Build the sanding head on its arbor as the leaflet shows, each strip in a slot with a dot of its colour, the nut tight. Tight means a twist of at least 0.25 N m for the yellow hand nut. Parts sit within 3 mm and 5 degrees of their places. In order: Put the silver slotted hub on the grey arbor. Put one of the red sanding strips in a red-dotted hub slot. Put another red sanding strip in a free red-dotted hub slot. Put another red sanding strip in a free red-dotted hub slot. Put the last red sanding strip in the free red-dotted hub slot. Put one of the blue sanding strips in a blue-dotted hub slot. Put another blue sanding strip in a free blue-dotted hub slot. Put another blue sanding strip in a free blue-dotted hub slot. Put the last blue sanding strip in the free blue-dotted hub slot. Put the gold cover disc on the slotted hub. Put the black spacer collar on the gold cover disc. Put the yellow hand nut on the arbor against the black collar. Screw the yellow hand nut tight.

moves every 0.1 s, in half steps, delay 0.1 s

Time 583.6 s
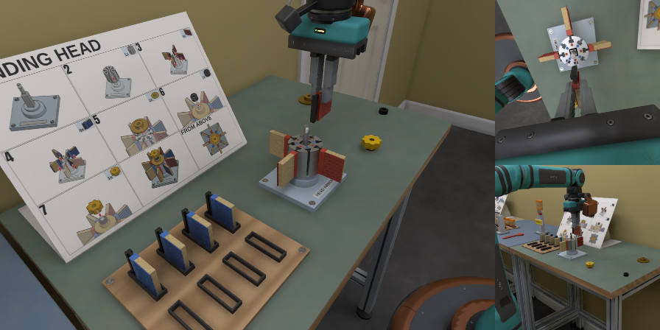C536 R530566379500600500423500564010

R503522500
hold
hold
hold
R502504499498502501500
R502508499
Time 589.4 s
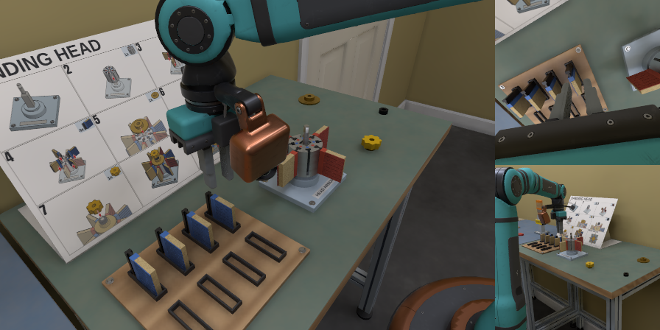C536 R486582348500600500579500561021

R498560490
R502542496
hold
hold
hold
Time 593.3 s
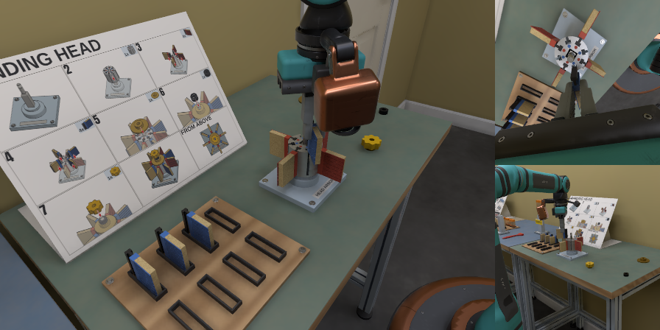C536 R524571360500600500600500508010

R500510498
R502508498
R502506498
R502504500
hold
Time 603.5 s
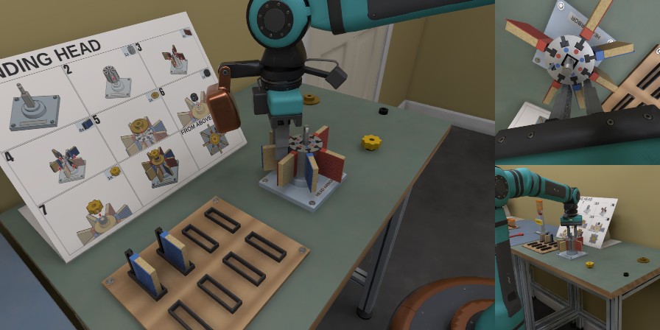C536 R512586370500600500508500400021

R502474498
R498454494500494500500
R478444476500464500500
R456450452500428500500
R434468432500394500500
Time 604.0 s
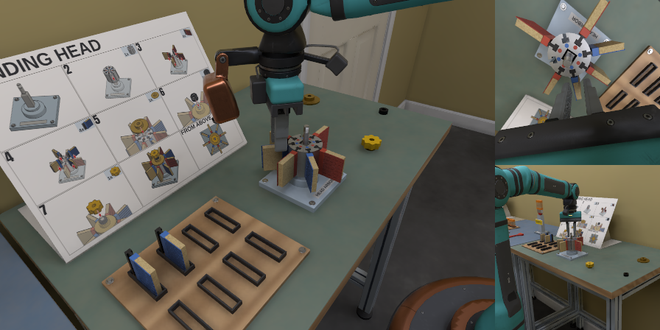C536 R510579369500600500517500401021

R423486418500376500500
R418500413500366500500
R415506409500362500500
R414508410499362501500
R415508411498362501500
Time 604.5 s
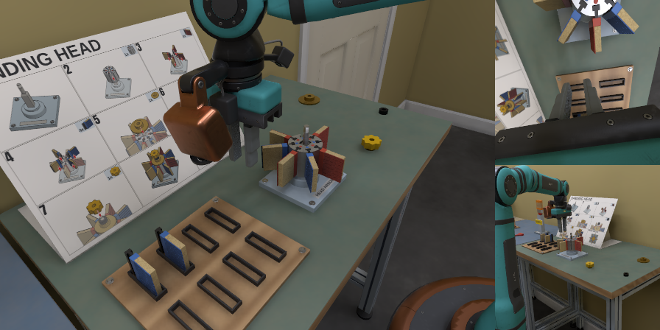C536 R494578353500600501586500449021

R417510411498362501500
R418510411498364500500
R419514412500366500500
R423518416500374500500
R437536432500396500500
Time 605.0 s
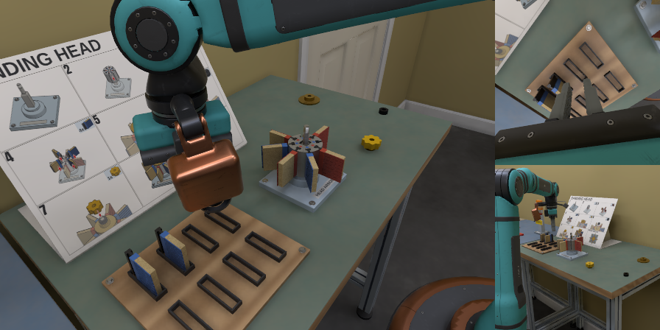C536 R477580335500600500591500541021

R453552449499422502500
R473564469499454502500
R490560485
R497542494
hold
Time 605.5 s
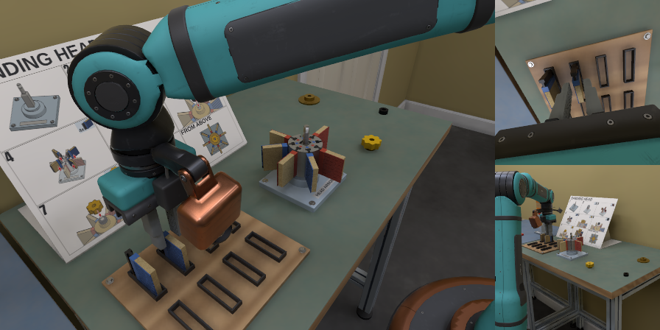C536 R469591327500600500565500576021

R502506499500500500500
hold
hold
R503496500500500500479
hold
hold
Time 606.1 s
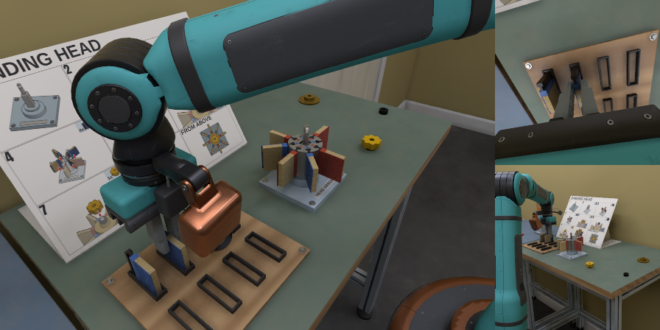C536 R469593327500600500565500576013

hold
R503486497
R502464499
R502438499
R503420500
R503426500
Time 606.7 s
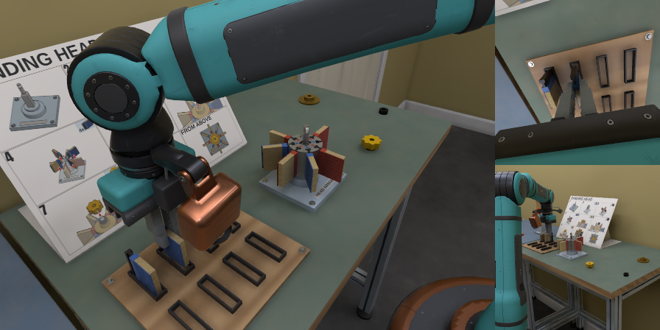C536 R469590327500600500565500576010

R504450499
hold
hold
hold
hold
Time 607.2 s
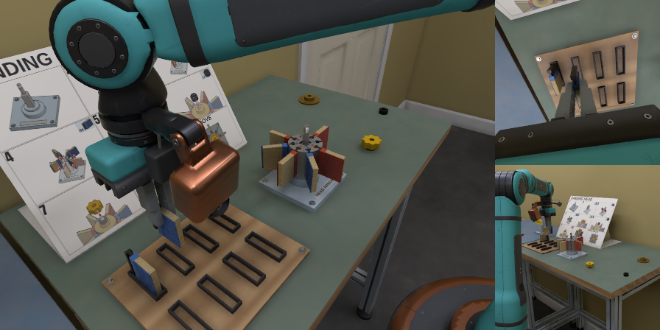C536 R469580327500600500565500576010

R511492509500520500500
R522488520500544500500
R539480538500580500500
R554474551500606500500
R562470560500626500500
R566468565500634500500
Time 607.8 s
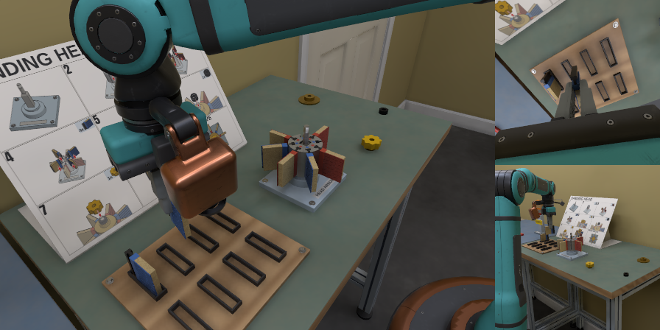C536 R472578330500600500583500556010

R567466568500638500500
R567468568500638500500
R567466567502640500500
R568466568502640500500
R571466566502640499500
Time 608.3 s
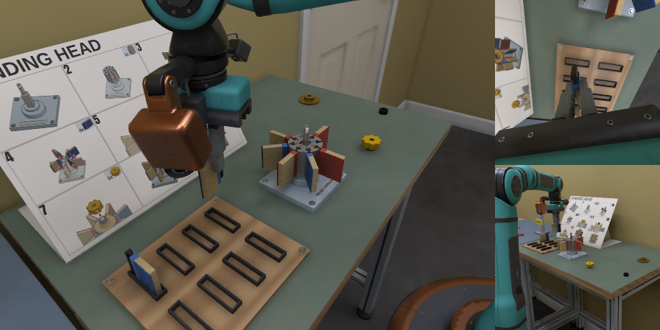C536 R486572345500600499591500458010

R570468568500640500500
R569468566501640501500
R570468566502640501500
R570468566503640499500
R569468567500640498500
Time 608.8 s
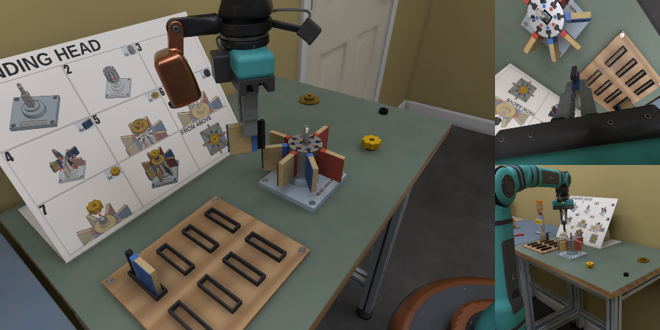C536 R500566359500600499515499401010

R567466567500640500500
R566468568502640500500
R566470566502638499500
R565484564502634499500
R559516557501618499500
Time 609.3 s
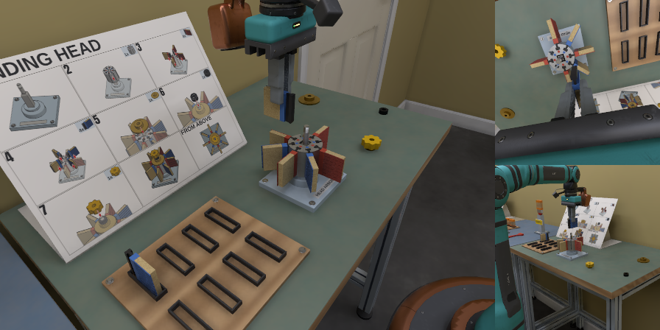C536 R513560372499600499426499432010

R550548548501598498500
R535568531501566498500
R520568517502538500500
R509546505
R504524500502504500500
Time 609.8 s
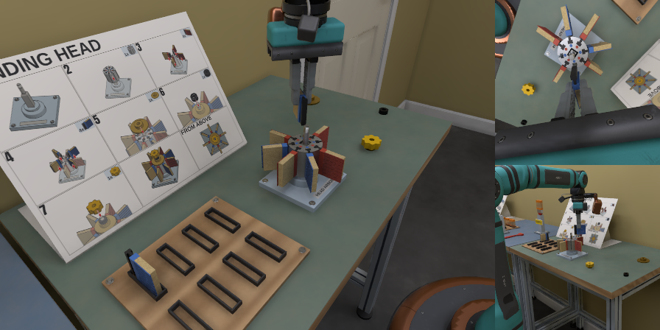C536 R521566381500600499401500488010

hold
hold
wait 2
R502500500
R502502500500502500500
R502506500
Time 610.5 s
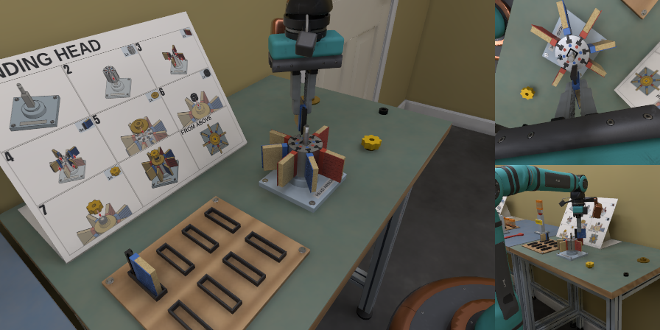C536 R522571382500600500400500492010

R502506498
R502508498
R502506498
hold
hold
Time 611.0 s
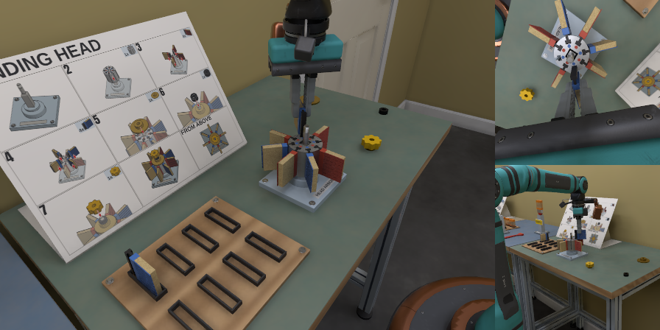C536 R522573382500600500400500493010

hold
R502516500
R502534500
R502554500
R502560498
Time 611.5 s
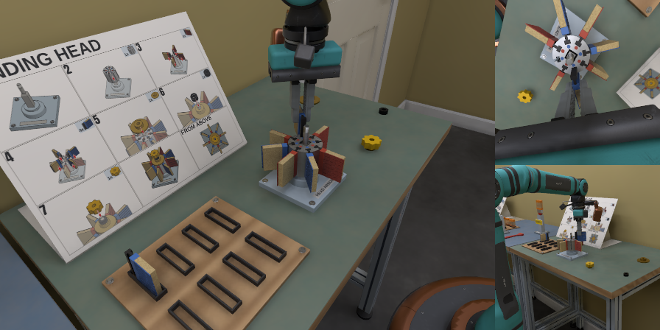C536 R522576382500600500400500493010

R502550498
R502536498
R502518498
hold
hold
